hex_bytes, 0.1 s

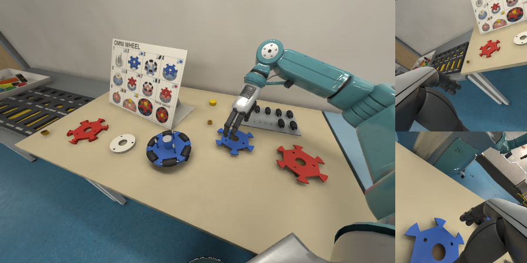R 140 304 337, -2 100 -1, -68 -3 -73, 96, tips 15 -12 123, 23 104 125, 6 107 126. L -482 115 -61, 0 100 0, 38 0 -92, 96, tips 15 12 123, 21 -106 124, 4 -106 125. Base. Head -23 44. Camera 383, 0 70 72, 100 0 0

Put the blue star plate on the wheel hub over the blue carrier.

7FF7FD875800800800000800800800800800800800800800800800800800800800000800800800800800800800800800800800800800800
